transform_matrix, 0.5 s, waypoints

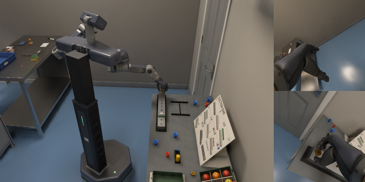R 462 -343 933, 0 1 -100, 50 -87 -1, 32, tips 15 23 124, 24 71 125, 6 70 125, -10 40 65, -22 39 59. L 426 451 1183, 0 -1 -100, -82 -57 0, 96, tips 15 12 123, 21 -106 124, 4 -106 125, -13 -107 122, -28 -104 102. Base. Camera -975 -1103 2023, 67 48 -56, 57 -82 -2
right matrix: 0.868 0.496 0.002 0.462 0.496 -0.868 0.010 -0.343 0.007 -0.007 -1.000 0.933; gripper: 0.032; thumb: 0.015 0.023 0.124; index: 0.024 0.071 0.125; middle: 0.006 0.070 0.125; ring: -0.010 0.040 0.065; little: -0.022 0.039 0.059
left matrix: 0.570 -0.822 0.000 0.426 -0.822 -0.570 -0.006 0.451 0.005 0.004 -1.000 1.183; gripper: 0.096; thumb: 0.015 0.012 0.123; index: 0.021 -0.106 0.124; middle: 0.004 -0.106 0.125; ring: -0.013 -0.107 0.122; little: -0.028 -0.104 0.102
base: 0.000 0.000 0.000

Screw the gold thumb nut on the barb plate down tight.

right matrix: 0.119 0.993 0.000 0.463 0.993 -0.119 0.006 -0.343 0.006 0.000 -1.000 0.934; index: 0.024 0.070 0.125
left matrix: 0.570 -0.822 0.000 0.426 -0.822 -0.570 -0.005 0.451 0.004 0.003 -1.000 1.184
